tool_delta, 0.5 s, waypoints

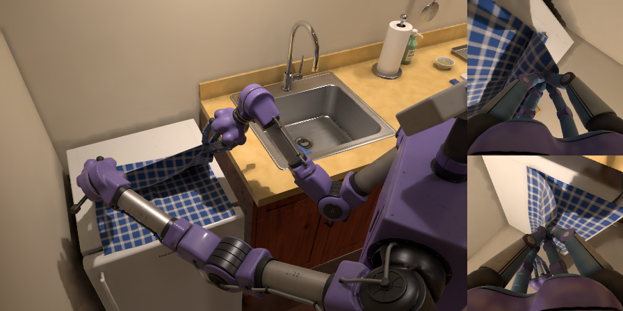R -80 893 960, -55 82 17, -14 10 -98, 0, tips 0 -11 184, 12 3 181, -1 6 182, -12 -5 182. L -425 923 842, -31 68 66, -95 -16 -28, 0, tips 0 9 179, 9 -1 181, -2 -9 180, -14 -3 180. Camera 1935, 0 70 72, 100 0 0

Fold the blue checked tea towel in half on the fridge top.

R506509499496500499500t500532482i465497475m501464476r536505475 L508499497504503501500t500478486i467501476m502532477r531503479
